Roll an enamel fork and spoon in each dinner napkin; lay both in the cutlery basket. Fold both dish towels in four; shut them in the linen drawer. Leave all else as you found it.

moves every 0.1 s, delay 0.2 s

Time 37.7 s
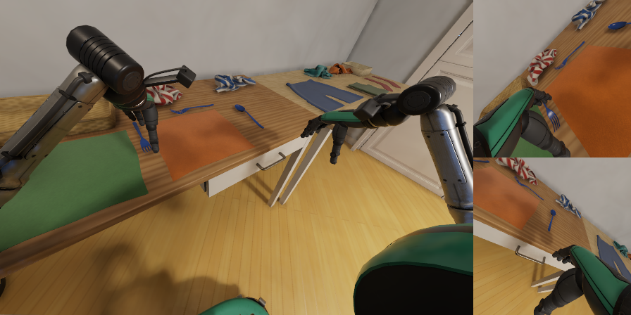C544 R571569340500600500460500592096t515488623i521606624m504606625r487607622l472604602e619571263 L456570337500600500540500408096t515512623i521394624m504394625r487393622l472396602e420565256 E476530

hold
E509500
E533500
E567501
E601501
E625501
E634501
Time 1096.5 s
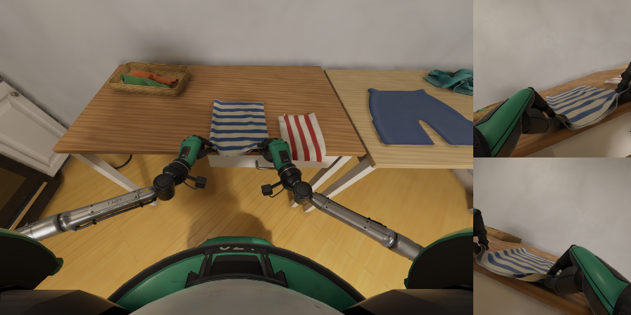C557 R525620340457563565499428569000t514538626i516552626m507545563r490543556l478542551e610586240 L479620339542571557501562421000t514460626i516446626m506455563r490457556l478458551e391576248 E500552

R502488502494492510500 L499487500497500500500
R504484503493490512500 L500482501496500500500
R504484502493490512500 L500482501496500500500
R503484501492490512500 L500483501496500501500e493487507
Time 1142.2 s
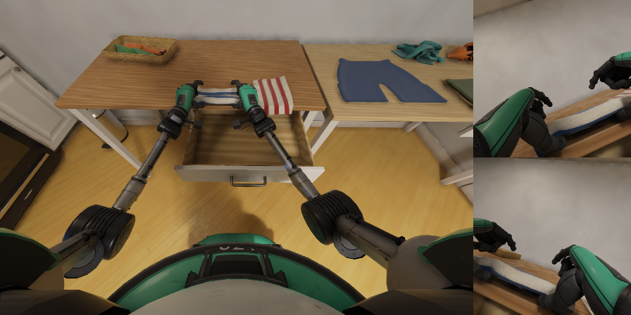C558 R499608395447549570499418557045t515506624i515588625m506543574r490540566l478540559e556595271 L466608394537552577501583444045t515494625i515412626m506456574r490460566l479461559e431597262 E500552

R501498505
hold
R500499500
L500499500
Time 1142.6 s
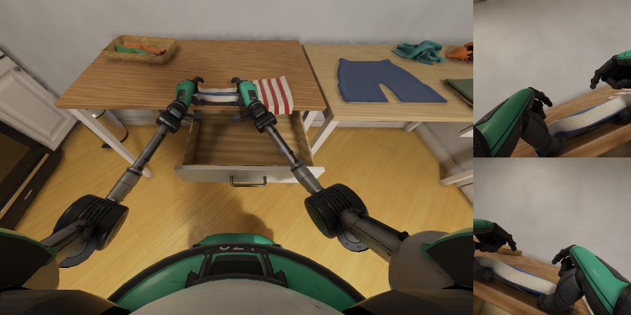C559 R499608397447553567499421562045t515506624i515588625m506543574r490540566l478540559e558593274 L466608397537557574501579439045t515494625i515412626m506456574r490460566l479461559e428594266 E500552

hold
R500501500499500500500t500505500i500496500 L500501500499500500500t500496500i500503500
R500504499497500500500t500506500i500495500 L500505498497500500500t500495500i500504500
R500506497496500500500t500506500i500495500 L500508497496500500500i500504500
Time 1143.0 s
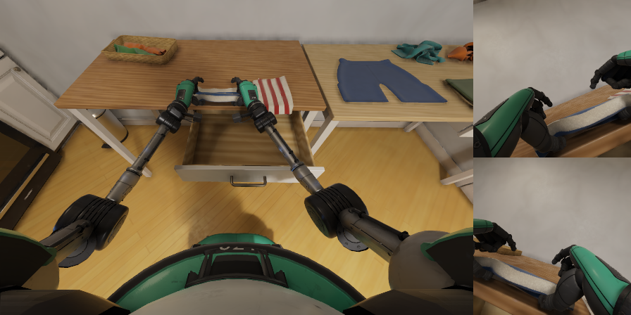C558 R499608397447553567499421562045t515506624i515588625m506543574r490540566l478540559e558593274 L466607397537557574501579439045t515494625i515412626m506456574r490460566l479461559e428594266 E500552

R500508497496500500500t500505500i500495500 L500509498496500500500t500497500i500504500
R500509497495500500500i500495500 L500510498495500500500t500497500i500504500
R500508496495500500500t500503500i500495500 L499508496495500500500t500497500i500504500
R500506494496500500500t501503500i500495500 L500507494496500500500t500497500i500505500
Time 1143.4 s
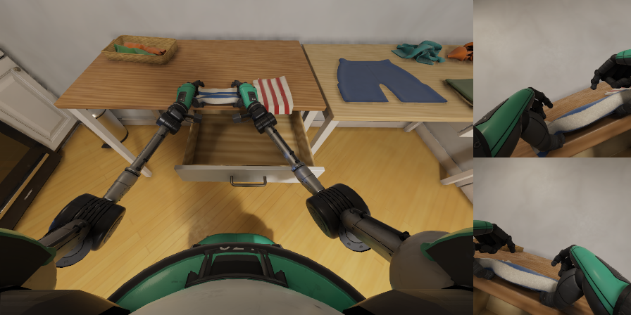C558 R499611396447556564499425566035t515513624i515582625m506543574r490540566l478540559e559593274 L466611396537561571501576434038t515489625i515417626m506456574r490460566l479461559e426593266 E500552

R500506493497500500500t500504500i500495500 L500507493497500500500t500497500i500505500
R500506494497500500500t500504500i500495500 L500507494497500500500t500498500i500505500
Rt500504500i500495500 L500504497t500497500i500505500
R500501499t500504500i500495500 Lt500496500i500506500
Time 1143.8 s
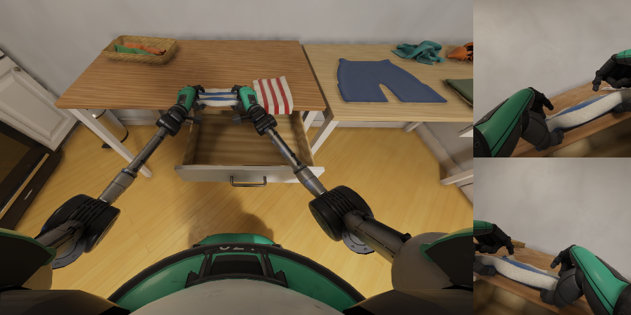C558 R499614393447560560499429570028t515516624i515575625m506543574r490540566l478540559e561594273 L466614394537564567502572430028t515483624i515423626m506456574r490460566l479461559e424592266 E500552

Rt500504500i500495500 Lt500496500i500506500
Rt500504500i500495500 Lt500496500i500506500
Rt500504500i500495500 Lt500496500i500506500
Rt500504500i500495500 Lt500496500i500506500
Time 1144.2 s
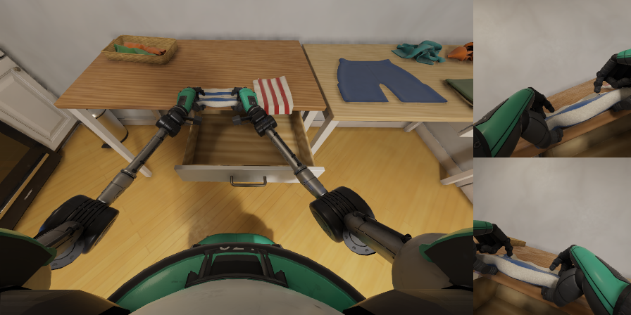C558 R499614393447561560499430571021t515521624i515570625m506543574r490540566l478540559e561594272 L466615393537565567502571430021t515479624i515429626m506457574r490460566l479461559e423592265 E500552

Rt500504500i500495500 Lt500496500i500506500
Rt500504500i500495500 Lt499495500i500506500
Rt500504500i500495500 Lt499495500i500506500
Rt500504500i500495500 L500500500t499500500i501507500
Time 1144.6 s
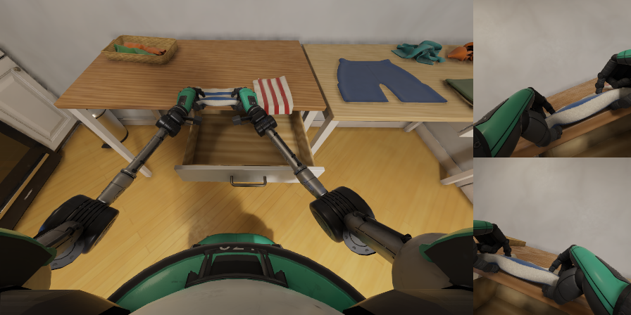C558 R499614393447561560499430571014t515525624i516564626m506543574r490540566l478540559e561594272 L466615393537565567502571430013t516475625i515436626m506456574r490460566l479461559e423592265 E500552

R500499500t499504500i500494500 Li501507500
Rt500505500i501494500 Li501507499
Rt500506500i501493500 Li501507499
Rt500507500i501492499 Li501506499
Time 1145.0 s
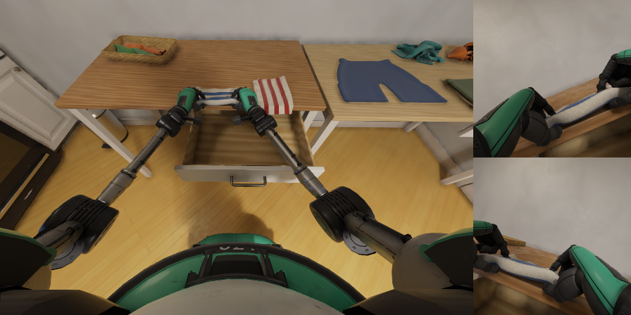C558 R499614393447561560499430571009t515528625i515560626m506543574r490540566l478540559e561594272 L466615393537565567502571430009t515475625i516444626m506456574r490460566l479461559e423592265 E500552

Rt500502499i501490498
Li500504499
Rt501511497i502489496m500500499r500501499 Lt501490498i501505498r500500499
Rt501517496i502486495m500500497r500500497l501500498 Lt501483496i502511495m500500497r500500497l500500497
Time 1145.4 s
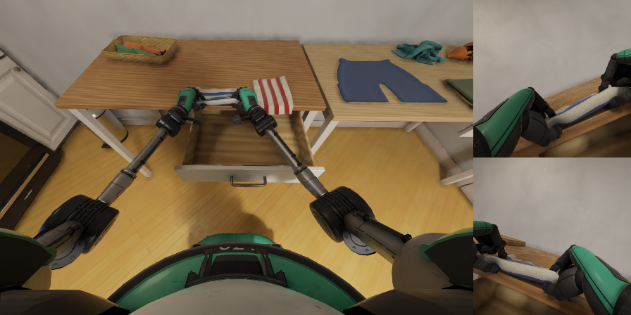C558 R499614393447561560499430571007t515528625i516555627m506544574r490540566l478540559e561594272 L466615393537565567502571430007t515475625i517450625m506456574r490460566l479461559e423592265 E500552

Rt502522494i503483493 Lt501483496i502510496
Rm500500497r500500497l501500497 Lt500489498i500504499m500500497r500500497
Ri503484493m500500497r500500497 Lm500500497r500500497l500500498
Rt501521493i503484492m500500497r500500497l500500498 Li500505498m500500497r500499498l500499498
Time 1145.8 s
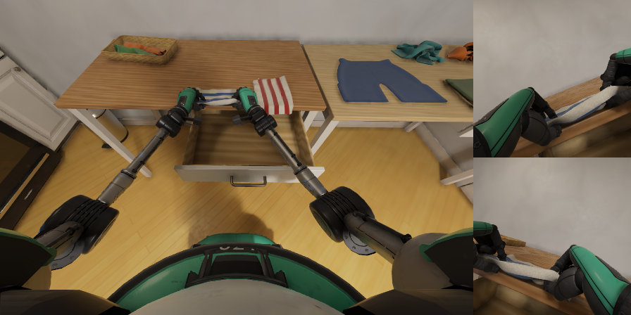C558 R499614393447561560499429571000t516532624i517548625m506544572r490540564l479540557e561594272 L466615393537565566502571429003t515473625i518453624m506456571r490460564l479461557e423592265 E500552

Rt501522493m500500497r500500497l500500498 Lt501489498i501506498
Rm500500497r500500497l500500498
Rm500500497l500501498 Lt501488498
Rr500501497l500501498 Lt501487497i501507497
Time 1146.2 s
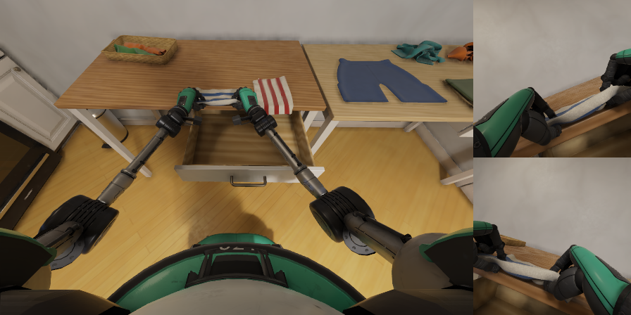C558 R499614393447561560499429571000t516533624i517549625m506545569r491540560l479540555e561594272 L466615393537565566502571429003t515473625i517452624m506456568r490459561l479460555e423592265 E500552

Rm500500497l500501498
R500499500l500501498 L500498501
R500497500r499501499 L500496501
R500496500m500500498l500501499 L499495502
R500496500m500500498r499501499 L499495502i501508497
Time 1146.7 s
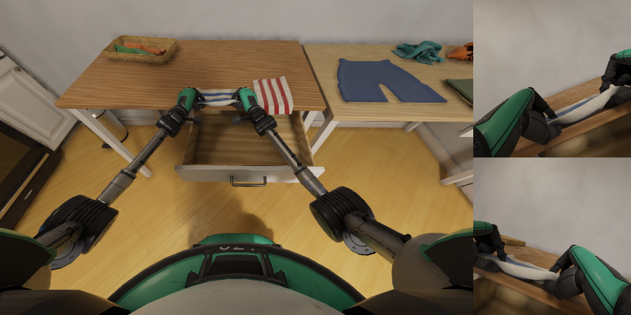C558 R499614393447561560499429571000t516534624i517549625m506546566r491541557l479541552e561594272 L466615393537565566502571429003t515473625i517453624m506456568r490459561l479460555e423592265 E500552

R500496500r500502499 L500497500t501487497i502510496r500500499
Rm500499498 L500498499t501488497i502509496m500499498r500499498l500500498
Lm500500497r500500497
Lm500500497r500499497l500499498
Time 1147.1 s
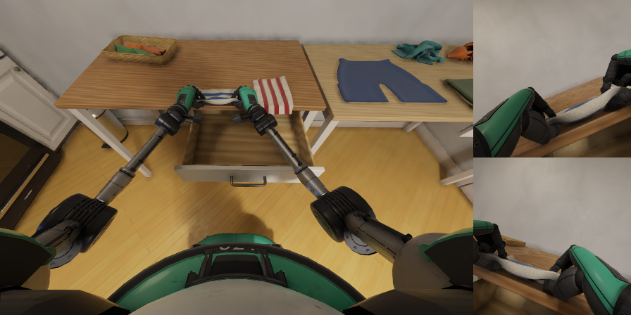C558 R499613393448561560499430571000t516534624i517549625m506546564r490542556l478542551e562594272 L466613394537565567502571430002t514471625i517452625m506456568r490459561l479460555e422592265 E500552

Lm500500498
Lm500499498l500499499
hold
Lr499499499
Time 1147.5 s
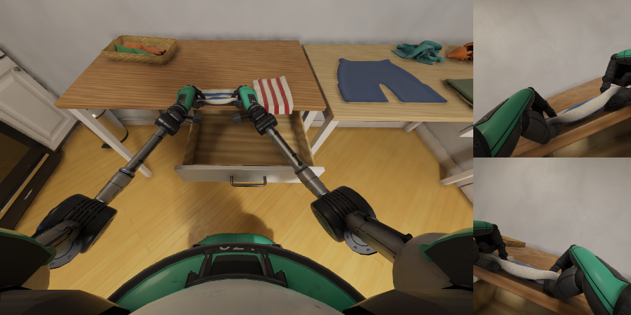C558 R499612393447561560499430571000t516534624i517549625m506545563r490543556l478542551e562594272 L466613393537565567502571430002t515470625i518451625m506455564r490458558l478458552e422592265 E500552

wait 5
R502493497499500500500 L501492496499500501500
R503486494498500500500 L502485493498499501500
R504481491498500500500 L503481491497499501500t501488497i501511496
R504482491497500500500 L503482491497499501500t501486496i501512495r500500499l500500499
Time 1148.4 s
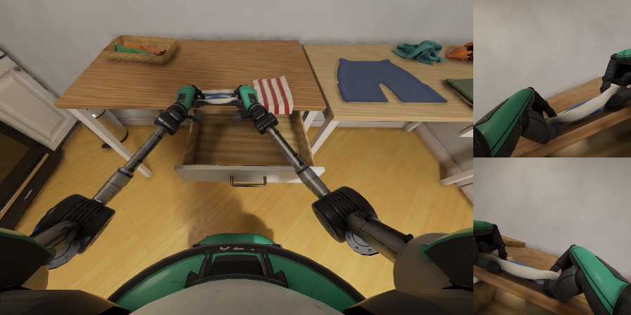C559 R499611392447561559500430572000t516534624i517549625m506545563r490543556l478542551e563594272 L466611393536566566501570429002t515470625i518451625m506455564r489457557l478458552e421591265 E500552

R504483491 L503481491498499502500t502484496i502514494m500500499
R503483490497499500500 L504482491498499502500t502482495i503515493e486491500
R504484490497499500500 L504483491497499502500t502481494i503516492e486490502
R505483491497499500500 L504483491496499502500t502479494i503518492
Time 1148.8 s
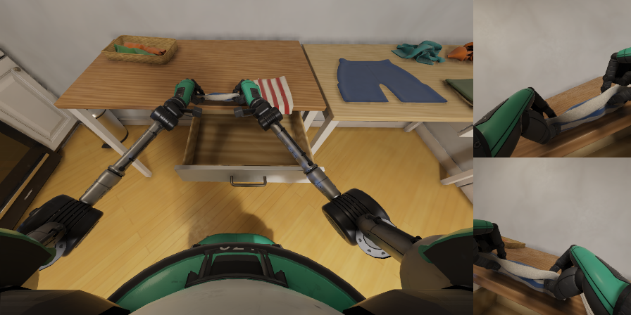C558 R501604388448563557500433574000t516534624i517549625m506545563r490543556l478542551e568595271 L468604389534569564501568427002t514470625i517452625m506455563r490457556l478458551e416589264 E500552

R505484491496499500500 L504484490496498502500
R505483492496500500500 L505484490496498502500
R505484492496500500500 L505484490496498503500t502478493
R504485492497499501500 L504483490496499503500
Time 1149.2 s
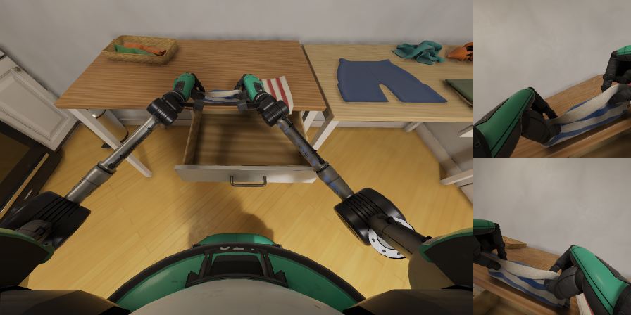C558 R503597385447566553499437577000t516534624i517549625m506545563r490543556l478542551e575593271 L469598385530573561502564423002t515471625i518453624m506455563r490457556l478458551e411586264 E500552

R504487492497499501500e514494503 L504485491497499502500
R504492492496499500500e513494502 L504490492497498502500
R504498493e510497499 L504497493497498503500
R504503494499500501500e506500496 L504503494
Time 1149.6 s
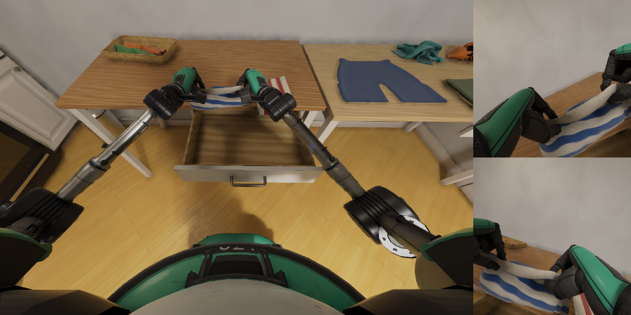C558 R504592381446568550499440580000t516534624i517549625m506545563r490543556l478542551e580591271 L471592381527577558501560420002t515471625i518453624m506455563r490457556l478458551e409584266 E500552

R503510494499500501500e505503493 L504510494499499502500
R503513495499499501500e504503493 L504512495499499502500t502480494i502515493
R504515496 L504514495499498502500t501485496i501510496
R504514497 L504515497499498502500t501487497i501508497
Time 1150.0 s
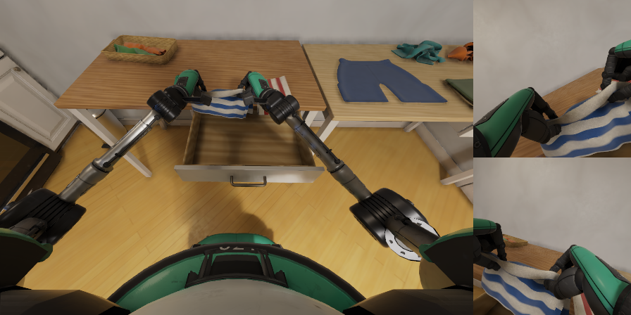C558 R506594379446569548499442582000t516534624i517549625m506545563r490543556l478542551e583591270 L473594378523579557501558419002t515471625i518453624m506455563r490457556l478458551e410584265 E500552

R503515498499500501500 L503517498500499502500l501500500
R502516499 L501517499
R501518500 L500519500500499501500m500500501
R501520500 L501518501500499501500
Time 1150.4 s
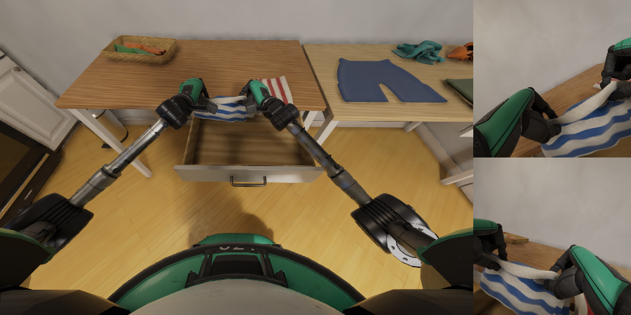C558 R507600378445569547499443582000t516534624i517549625m506545563r490543556l478542551e583593267 L474600377520580557501558418002t515471625i518452625m506455563r490457556l478458551e412587264 E500552

R501519501 L502519501
R501519500 L502519501500499501500
R501518500 L501519501500499501500e506504498
R501517500 L501518501
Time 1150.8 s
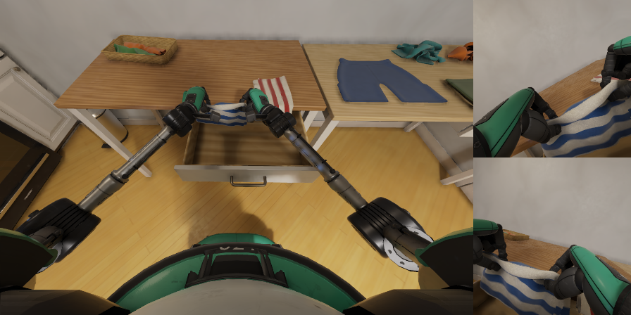C558 R507608378445569547499443582000t516534624i517549625m506545563r490543556l478542551e582594266 L474608378518580557501558418002t515471625i518452625m506455564r490457556l478458551e415590262 E500552

R501510500 L500511501500500501500
hold
R500499500
hold
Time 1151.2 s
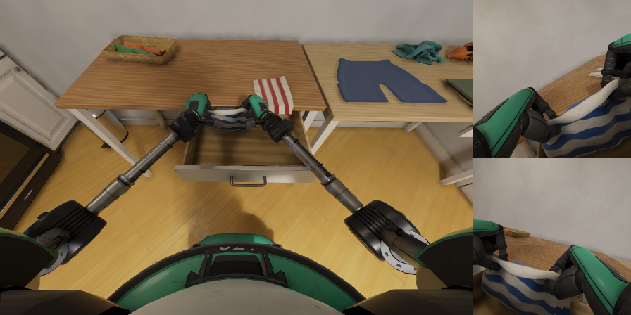C558 R508614378444569547499443582000t516534624i517549625m506545563r490543556l478542551e580595264 L475614378517581557501557418002t515471625i518452625m506455564r490457556l478458551e417592261 E500552

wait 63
R502502504500500499500 L502502504
R504503509 L504505508500499501500
R506504512500501499500 L506507511
R506505510500501499500 L505508509500499501500
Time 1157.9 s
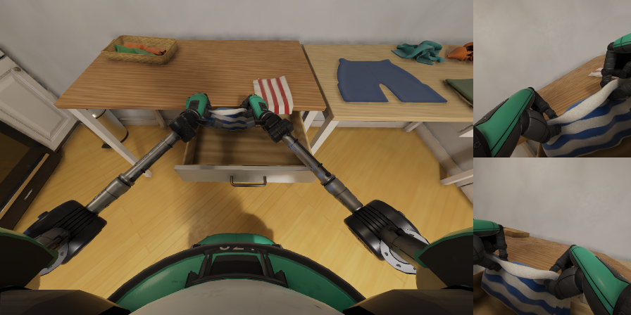C558 R508615379445569547499443582000t516534624i517549625m506545563r490543556l478542551e580595265 L475614379517581557501557418002t515471625i518452625m506455564r490457556l478458551e418592262 E500552

R503507502499501499500 L503508502499500501500
R501510493498500499500 L500510494498500501500
R499511488498500499500 L499512489498499501500
R500512488498500499500 L500512488498499501500
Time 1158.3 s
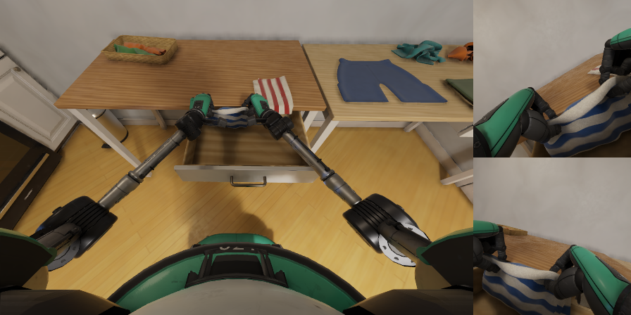C559 R510617382446570547499444583000t516534624i517549625m506545563r490543556l478542551e579594267 L477618382515581556501557418002t515471625i518452625m506455564r490457556l478458551e422592264 E500552

R500512489498501499500 L500512489498500501500
R500512489497501499500 L499512489498500501500
R499511489497500500500 L499512489497499501500
R500510490497500499500 L500511489496499500500
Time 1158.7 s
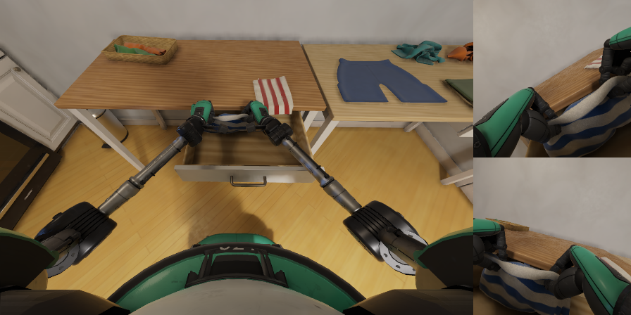C558 R510622378448572545499446584000t516534624i517549625m506545563r490543556l478542551e579596264 L477623378514583554501554416002t515471625i518452625m506455564r490457556l478458551e422594261 E500552

R500510490497500499500 L501510490496500500500
R500510490496501499500 L500510490497500501500
R500510489496501499500 L499509490497500501500
R500509489497500499500 L499509490496500500500
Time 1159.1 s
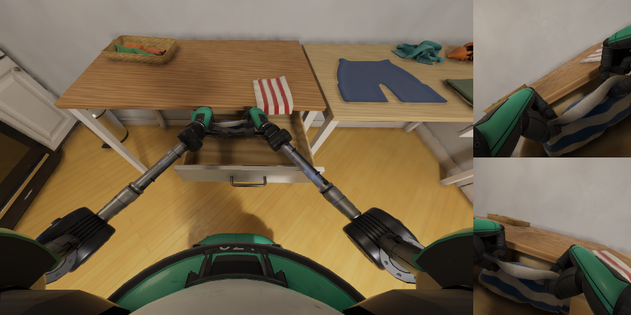C558 R509627373449575542498450586000t516534624i517549625m506545563r490543556l478542551e579598260 L477628373513586550502550414002t515471625i518452625m506455564r490457556l478458551e421595258 E500552

R501510489497500499500 L500509489496500500500e494499498
R501509490496500499500 L500509489497500501500
R500510489496500499500 L500509490497500501500t501486496i501510496
R500509489497501499500 L500509490496500501500t501487497i501509497
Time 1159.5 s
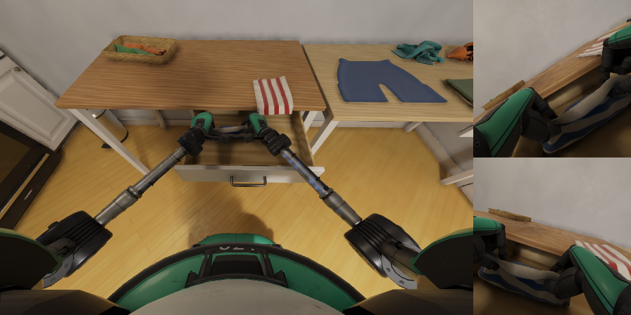C558 R510631369450577539498454589000t516534624i517549625m506545563r490543556l478542551e580599257 L477632369513588546502546411002t515471625i518452625m506455564r490457556l478458551e420595256 E500552

R500510488496501499500 L500510489496500500500
R499510488495500499500 L500510488495500500500
R500511488495500499500e505499497 L500511488495499501500i500508497
R500511488495500499500 L500511488495500501500
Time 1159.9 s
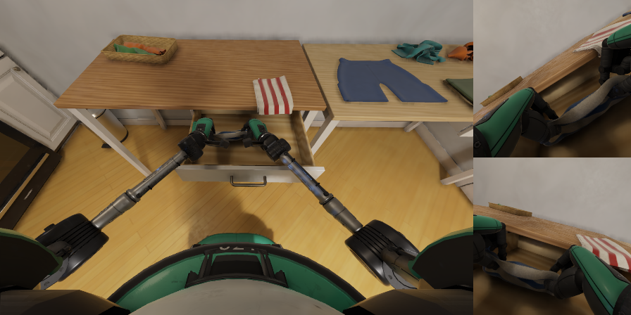C559 R510635364451580535499459591000t516534624i517549625m506545563r490543556l478542551e580600254 L477636364512590542501542409002t515472626i519453624m506455564r490457556l478458551e419595255 E500552

R500511488495500499500 L501511487495500501500
R500510487495500499500 L500511487495500501500t501485496i501509496
R501511487495501499500 L500511487495500501500t501486497i501508497
R501511488496501499500 L500510488495500500500
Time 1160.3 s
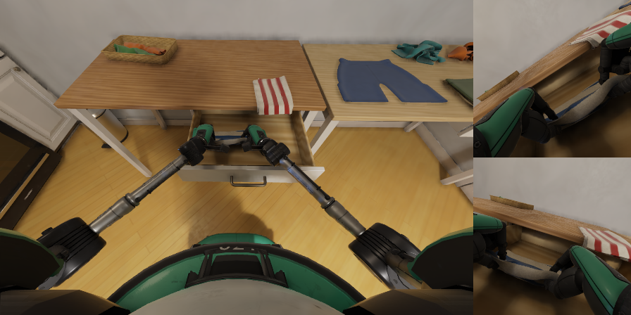C558 R509640359453583530498466594000t516534624i517549625m506545563r490543556l478542551e581600253 L477640359511593535501535406003t515472626i518453624m506455564r490457556l478458551e418596253 E500552

R500507493497500499500 L500506492
hold
Lt501486496
hold
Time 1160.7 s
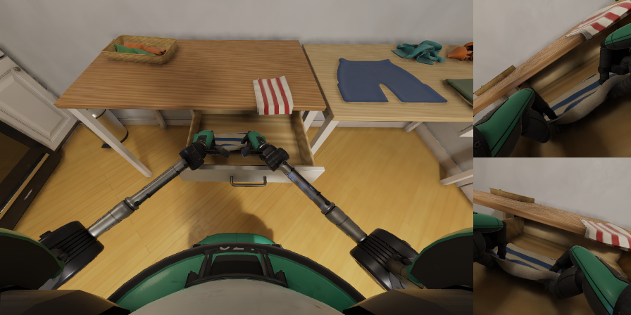C558 R510644354454585525499471596000t515534624i517549625m506545563r490543556l478542551e581600250 L477644354510595530502530404002t514471626i517452624m506455564r490457556l478458551e418596251 E500552

hold
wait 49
R500503495501500499500 L499503496502500500500
R500505492502501498500 L499505492503500500500
R500504493 L500504493t502485496i502510496
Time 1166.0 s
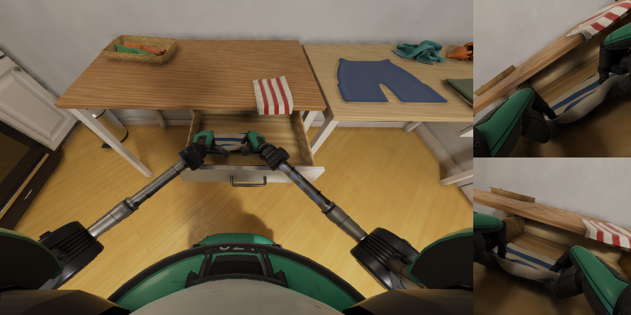C558 R510644354454585525498471596000t515534624i517549625m506545563r490543556l478542551e582600251 L477644354511595530502530405002t514471625i517452624m506455564r490457556l478458551e418596251 E500552

L500501497501500500500t501486497i501509497
hold
hold
hold
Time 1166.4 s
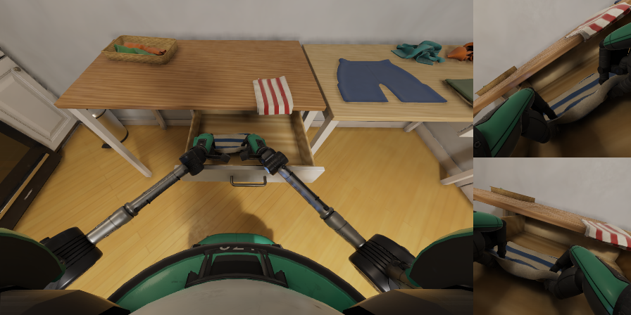C558 R510645352456586527499469595000t515534624i517549625m506545563r490543556l478542551e580601248 L477646352511594533502533405002t515471626i517453624m506455564r490457556l478458551e418597249 E500552

hold
R500499499t501514496i502490496m500499502r500499502l500499501 Lt501489497i500502499m500501502r500501502l500501501
R500498499t500501499i499506500m500499506r500497503l501497503 L500499500t501497498i499489501m500501506r500501504l501501503
R501497499t499492500i498518501m500499510r500498508l501498507 L500497499t501503499i498480502m500500506r500501506l501503506
R501495496t500490500i498519500m500499509r500499505l500499505 L500495496t501505499i498477501m500500506r500501504l501502507
R500493493t500490500i499516500m500500506r500500504l500500503 L500494493t500506500i499485500m500500506
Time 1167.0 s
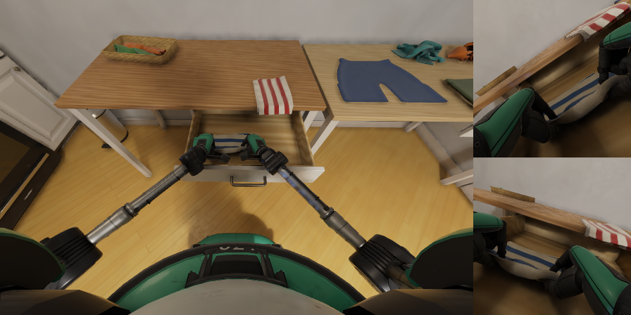C558 R510645352456586527499470595000t515534624i517551625m506544565r490542558l478541552e580601247 L477646352511594532502532405003t515471625i517450625m506456566r490458558l478459552e418597248 E500552

R499492491t500496500i499506500r500500502l500500502 L500493491i500495499m500501504r500500502
R500493491500500499500r500500502 L500493491i500501499m500500502r500500502
R500493491r500500502l500500502 L501493492r500500502l500500501
R500492491i500499500r500500502 L501494492t500499500r500500502
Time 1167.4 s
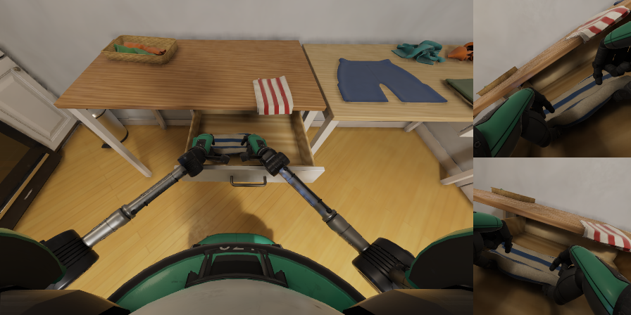C558 R510643350456586527499470595017t515524624i515570625m506544574r490540563l478539557e582601245 L477644350510594532502532405017t515476624i515430626m506456574r490459563l479461559e416596247 E500552

R499492492 L500494491t500499500e494497497
R500491492 L500492491
R501488495502500499500 L501488494502500499500r500501501
R503483498504500499500 L502484497503501497500
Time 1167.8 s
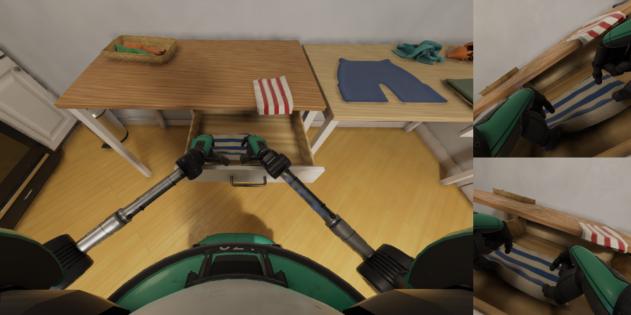C558 R510640346457586527498470595017t515525624i515569625m506544574r490540566l478539559e583601242 L477641346511594533502533405017t515475625i515431625m506456574r490459565l478461560e414596245 E500552

R504481501505500500500 L502482500504502496500
R503481501505500500500 L502482501504502495500
R503480501505500500500 L502481501504502495500
R503481500504500500500 L502481500504502496500
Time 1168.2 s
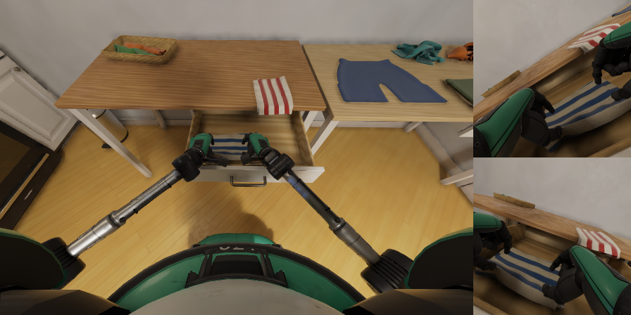C558 R511634345457585531498465594017t515525624i515569625m506544574r490540566l478539559e584601240 L478635345514592536501536407017t515475625i515431625m506456574r490460566l478461560e412595243 E500552

R502487500503500500500 L501488500503501497500
L501495500
hold
hold
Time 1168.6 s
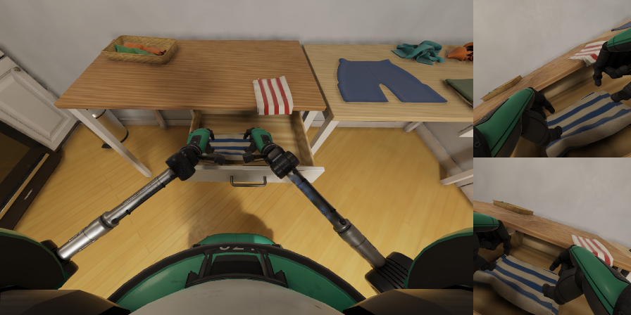C558 R512627345457583536498460592017t515525624i515569625m506544574r490540566l478539559e586601239 L479628345520589540501541409017t515475625i515431625m506456574r490460566l478461560e410594242 E500552

hold
B500499500
L500500500 B500492500
R501500500 B501479500
B502465500
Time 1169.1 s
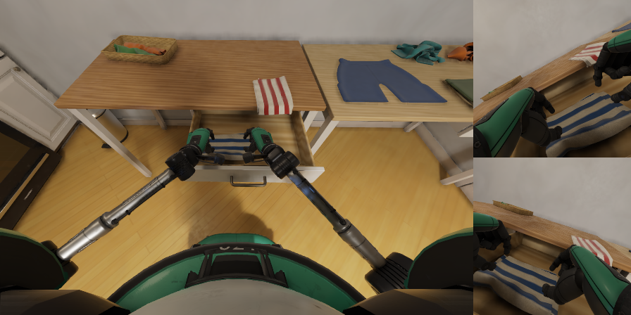C558 R512627345457583536498460592017t515525624i515569625m506544574r490540566l478539559e586601239 L479628345521589541502541409017t515475625i515431625m506456574r490460566l478461560e410594242 E500552

B503454500
B504448499
B504447499
B504452500
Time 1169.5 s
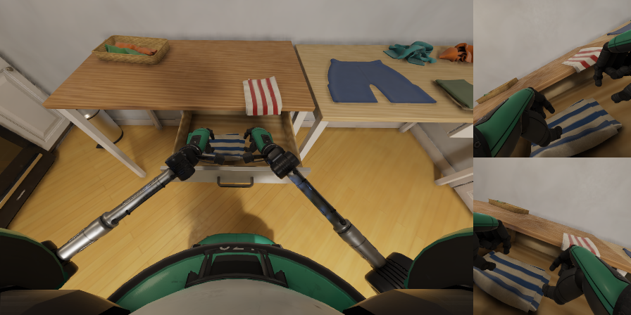C558 R512627345457583536498460592017t515525624i515569625m506544574r490540566l478539559e583601239 L479628345521589540502541409017t515475625i515431625m506456574r490460566l478461560e407594241 E500552

B503461500
B502474500
hold
hold
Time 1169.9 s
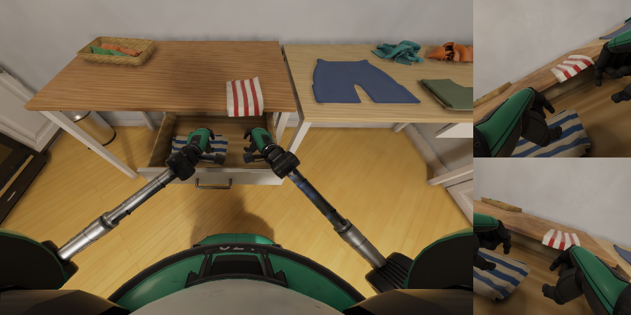C558 R512627345457583536499460592017t515525624i515569625m506544574r490540566l478539559e583601239 L479628345520589540502541409017t515475625i515431625m506456574r490460566l478461560e408594241 E500552

hold
hold
hold
hold
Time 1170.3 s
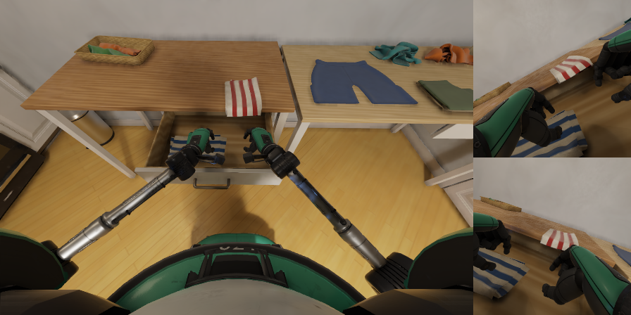C558 R513627345457583536498460592017t515525624i515569625m506544574r490540566l478539559e587601239 L479628345521589541502541409017t515475625i515431625m506456574r490460566l478461560e411594242 E500552

hold
hold
R502496503504500500500t500497500i500503500 L503496503504502497500t500504500i500496500
R505492507509500500500t500491500i500509500 L508491507509504494500t500510500i500491500
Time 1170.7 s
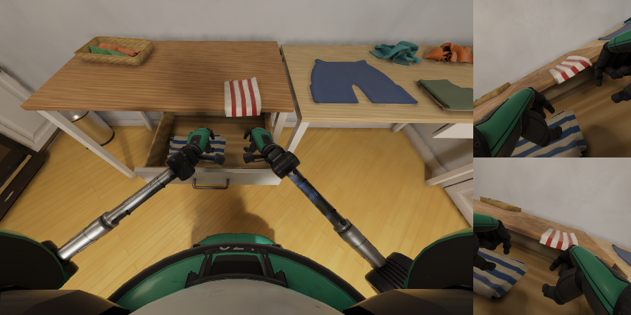C558 R512627345457583536498460592017t515525624i515569625m506544574r490540566l478539559e586601239 L479628345520589540502541409017t515475625i515431625m506456574r490460566l478461560e410594242 E500552

R506491510511500499500t500486500i500514500 L511489509511505493500t500515500i500486500
R505491510511500499500t500483500i500517500 L511488509511504493500t500517500i500483500
R505490509511501500500t500483500i500516500 L509489510511504493500t500516500i500484500
R506490509512501500500 L509490510511505493500
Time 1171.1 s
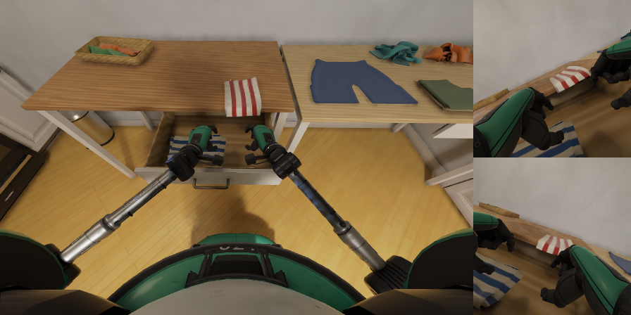C558 R514624349458579545498450586033t515514624i515580626m506544574r490540566l478539559e585601237 L482624348529582549500551414033t515486625i515420625m506456574r490460566l478461560e411595240 E500552

R506491511512500500500 L510490511511505492500
R506492514511500499500 L511491512512505493500
R507494517512501499500 L513493516512504494500
R508496521513502499500 L514494519513504496500
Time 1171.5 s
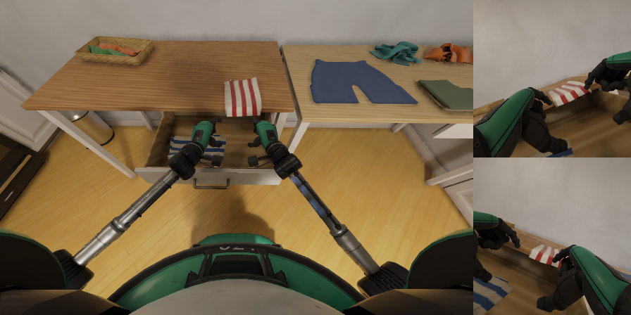C558 R516620354458570557498436577053t515500624i515593626m506544574r490540566l478539559e581603235 L487620353541570559501564423053t515500625i515407625m506456574r490460566l478461560e417598238 E500552

R508498523513501499500 L514496522513503497500
R508499524513501499500 L514498524513503497500
R509499525513502499500 L515500525513504497500
R508500523512502500500 L515500523512504497500
